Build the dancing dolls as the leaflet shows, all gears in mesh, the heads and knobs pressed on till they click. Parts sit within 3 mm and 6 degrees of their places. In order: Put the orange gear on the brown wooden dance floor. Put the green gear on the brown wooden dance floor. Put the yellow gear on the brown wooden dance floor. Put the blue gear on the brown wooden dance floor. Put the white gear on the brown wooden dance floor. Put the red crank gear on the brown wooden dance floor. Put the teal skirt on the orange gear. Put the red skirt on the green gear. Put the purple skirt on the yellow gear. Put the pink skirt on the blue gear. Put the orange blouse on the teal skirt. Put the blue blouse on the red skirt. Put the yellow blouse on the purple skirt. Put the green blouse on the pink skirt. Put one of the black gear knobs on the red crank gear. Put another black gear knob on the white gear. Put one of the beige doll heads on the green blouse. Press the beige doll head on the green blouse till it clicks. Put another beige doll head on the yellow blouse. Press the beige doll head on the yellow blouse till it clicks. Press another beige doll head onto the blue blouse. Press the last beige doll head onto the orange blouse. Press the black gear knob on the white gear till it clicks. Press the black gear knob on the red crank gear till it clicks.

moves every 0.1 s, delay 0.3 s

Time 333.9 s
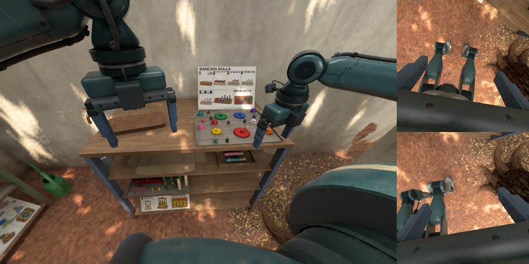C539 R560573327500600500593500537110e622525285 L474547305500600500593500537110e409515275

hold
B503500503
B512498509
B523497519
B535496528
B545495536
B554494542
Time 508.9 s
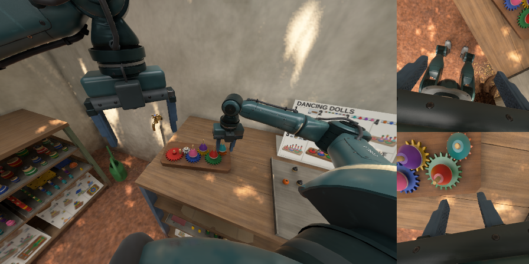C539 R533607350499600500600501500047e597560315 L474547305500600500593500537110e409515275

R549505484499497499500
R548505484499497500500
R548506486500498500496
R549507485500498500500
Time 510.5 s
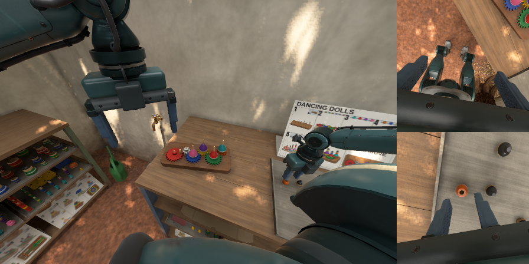C539 R599628327500600500600500510038e627530272 L474548305500600500593500537110e409515275

R500513501
R500509501
R500505501
hold
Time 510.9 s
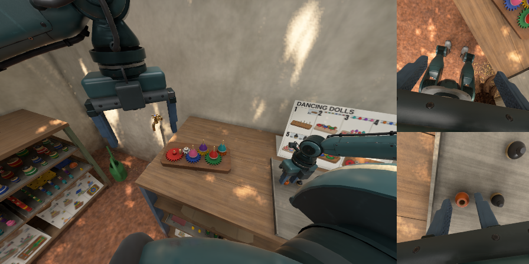C539 R598635328500600500600500509038e626533276 L474548305500600500593500537110e409515275

R500501500
R500500500500500500492
hold
hold
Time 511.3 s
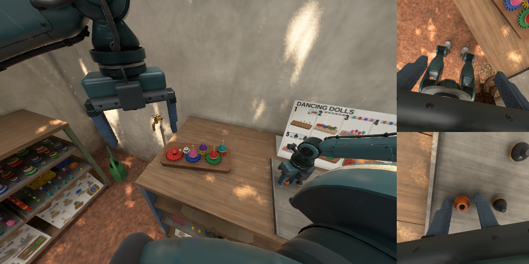C539 R598637328500600500600500509038e626534277 L474548305500600500593500537110e409515275

R500500500500500500492
hold
R500500500500500500492
hold
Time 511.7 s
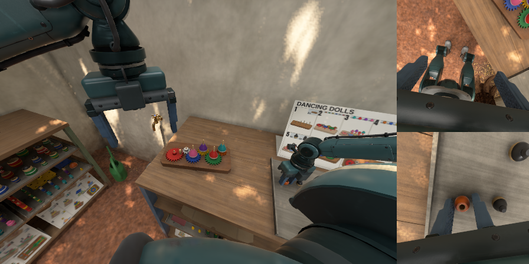C539 R598637328500600500600500509026e626534277 L474548305500600500593500537110e409515275

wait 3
R500497500
R500493500
R500487500
R500480501
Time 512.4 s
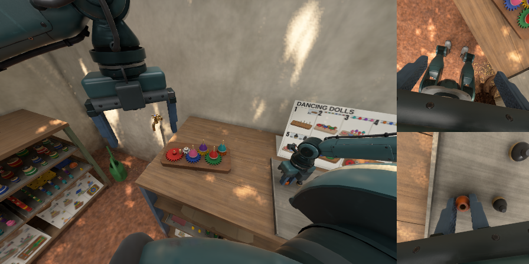C539 R598637328500600500600500509022e626534277 L474548305500600500593500537110e409515275

R500471500
R499466500499499500500
R496465502e502494487
R491466506500499500500
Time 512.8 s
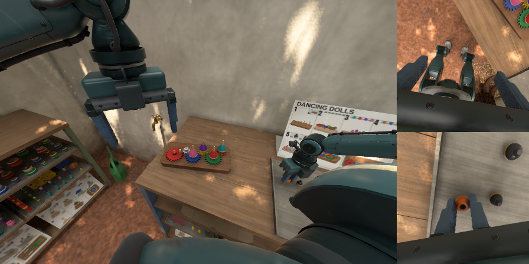C539 R598631328500600500600500509022e626532274 L474548305500600500593500537110e409515275

R483472511500498500500
R477478515
R469486520500499500500
R463491524500498501500
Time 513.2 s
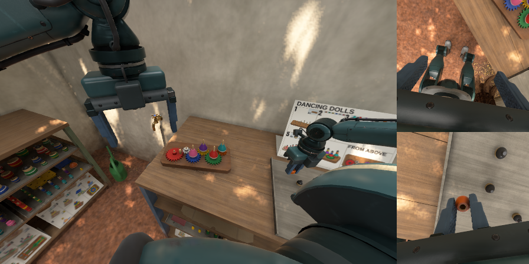C539 R596616329500600500599500511022e627528269 L474547305500600500593500537110e409515275

R460493527
R459492527500498500500
R459492526
R458492525500498500500
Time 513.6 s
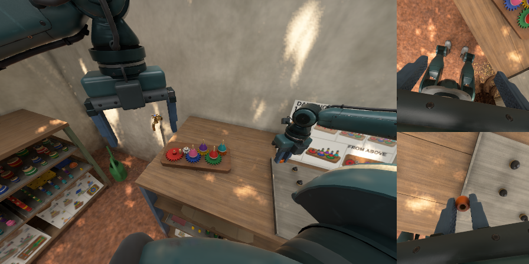C539 R584609338500600500599500513022e626535278 L474547305500600500593500537110e409515275

R458493524500498500500
R457493525501498500500e469520538
R458492525501498500500
R461492525
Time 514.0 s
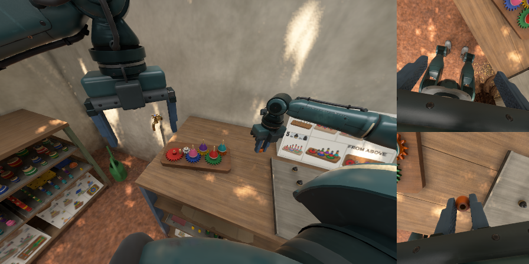C539 R564605350500600499599500516022e615551299 L474547305500600500593500537110e409515275

R465494522500499500500
R469494519
R473495516500499500500
R477498514
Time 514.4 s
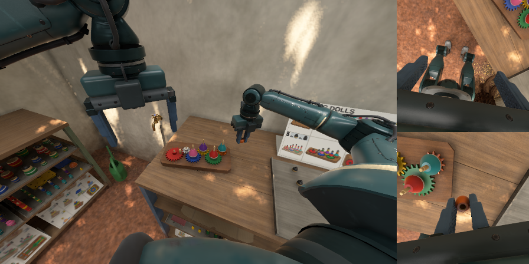C539 R547601361500600500598500518022e601557313 L474547305500600500593500537110e409515275

R482503512
R487507510
R493510505
R497512501
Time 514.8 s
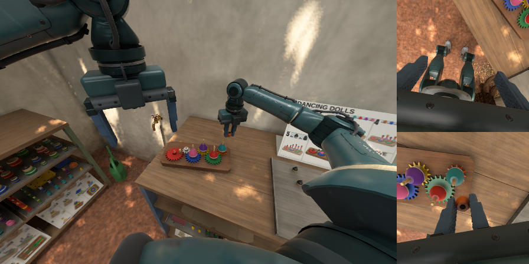C539 R536600368500600499598500519022e591558320 L474547305500600500593500537110e409515275

R499513500
R500512500
R501509499
R501506499
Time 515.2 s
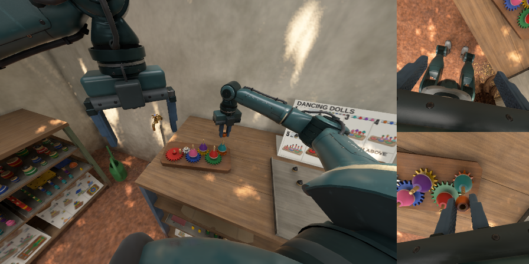C539 R534604370500600499598500519022e589560321 L474547305500600500593500537110e409515275

hold
hold
hold
R500501501
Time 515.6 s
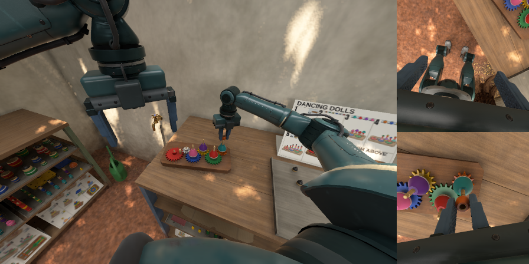C539 R534608370500600499598500519022e589561320 L474547305500600500593500537110e409515275

R500503501
R500504500
R500504500
R501503500
R501502501
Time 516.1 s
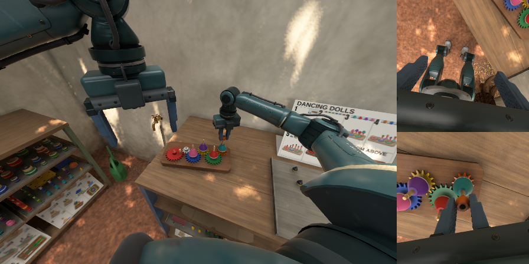C539 R534609370500600499598500519022e589561320 L474547305500600500593500537110e409515275

hold
hold
hold
R499501499
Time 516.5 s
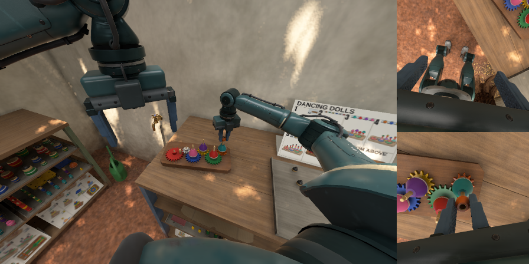C539 R534610370500600499598500519022e589562320 L474547305500600500593500537110e409515275

R499503499
R499505499
R499505500
R500504501
R500503500
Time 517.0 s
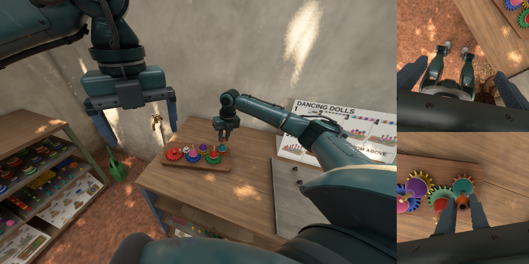C539 R534611370500600499598500519022e589562320 L474547305500600500593500537110e409515275

R500503500
hold
hold
R500502500
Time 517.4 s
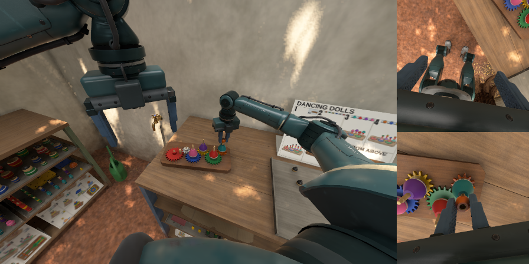C539 R534612370500600499598500519022e589563320 L474547305500600500593500537110e409515275

R500504500
R500504500
R500503500
R500503499
R500504499
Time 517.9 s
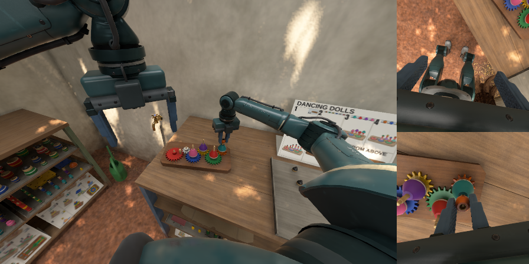C539 R534613370500600499598500519022e589563320 L474547305500600500593500537110e409515275

R500504500
R500505500
R500504499
R500504499
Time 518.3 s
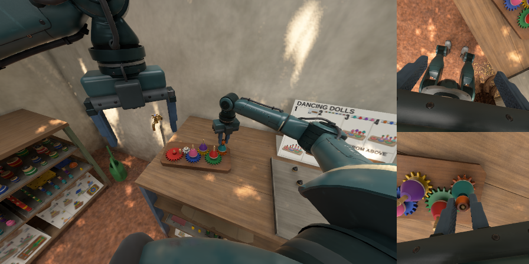C539 R534615370500600499598500519022e589564320 L474547305500600500593500537110e409515275

hold
hold
hold
R500500499500500500515
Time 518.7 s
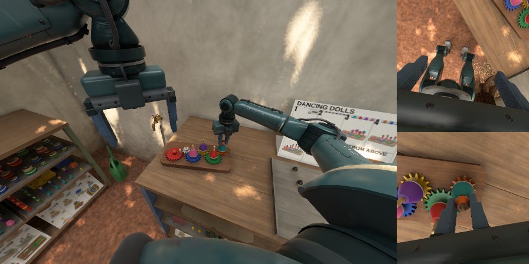C539 R534617370500600500598500519022e589564319 L474547305500600500593500537110e409515274

R500500499500500500512
hold
hold
hold
